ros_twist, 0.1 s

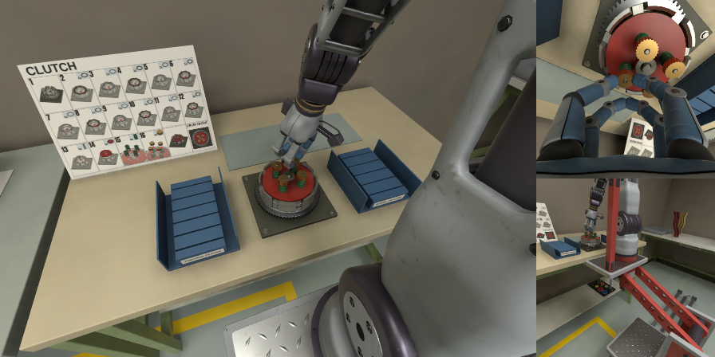R 666 -21 979, 19 12 -98, -53 85 0, 17, tips 18 -17 146, 18 16 146, -18 5 142, -18 -5 142. Base. Head -19 49. Camera 287 165 1374, 62 -21 -76, -32 -95 0

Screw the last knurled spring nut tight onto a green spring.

twist: {linear: {x: 0.005, y: -0.022, z: -0.001}, angular: {x: 0.01, y: 0.00, z: -1.47}}
gripper: {position: 0.002}
thumb: {thumb_x: -0.002, thumb_y: -0.011, thumb_z: 0.006}
index: {index_x: 0.000, index_y: 0.009, index_z: 0.008}
middle: {middle_x: 0.000, middle_y: 0.000, middle_z: 0.000}
ring: {ring_x: 0.000, ring_y: -0.011, ring_z: 0.011}
cmd_vel: {linear: {x: 0.000, y: 0.000}, angular: {z: 0.00}}
head: {pan: 0.00, tilt: 0.00}
